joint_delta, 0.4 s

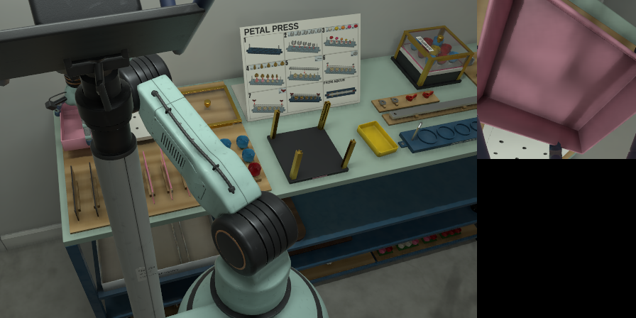R joints -22 60 47 -3 65 27, 615 260 80, 0 0 -100, 100 -6 0, 142, tips 0 -87 142, 81 44 139, -80 44 139. Torso joints 272. Base. Camera -405 216 1030, 60 -27 -75, -33 -94 7

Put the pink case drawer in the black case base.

R500424569499512561500t500502501i462493510m535495509 B500500500
